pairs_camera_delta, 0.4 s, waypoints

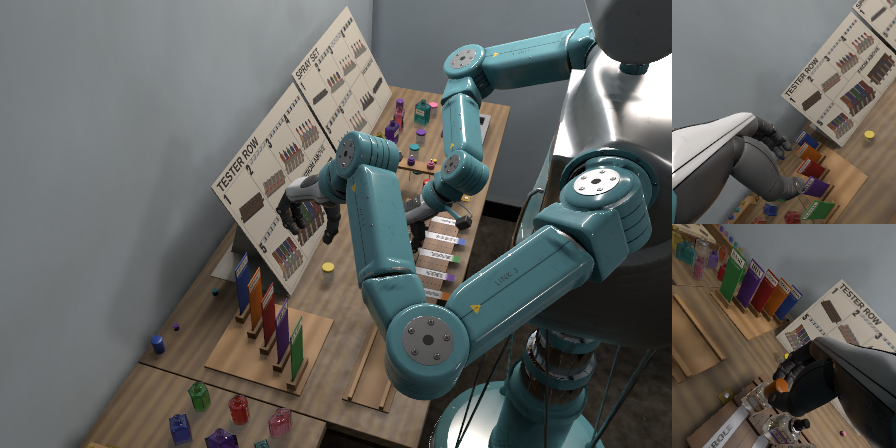R 132 57 1295, 0 76 65, -100 -7 7, 14, tips 15 32 124, 24 61 125, 6 61 125. L -39 11 1048, 0 74 67, 86 34 -38, 42, tips 15 -18 124, 24 -75 126, 6 -75 125. Base. Camera 1030, 0 -74 -67

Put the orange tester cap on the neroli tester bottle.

R: position x=+0 y=+1 z=+1 grip=-14 thumb thumb_x=+1 thumb_y=+11 thumb_z=-3 index index_x=-1 index_y=-5 index_z=-2 middle middle_x=+0 middle_y=-4 middle_z=-2 | L: position x=+0 y=+0 z=+0 grip=+1 thumb thumb_x=+0 thumb_y=+0 thumb_z=+0 index index_x=+0 index_y=+0 index_z=+0 middle middle_x=+0 middle_y=+0 middle_z=+0
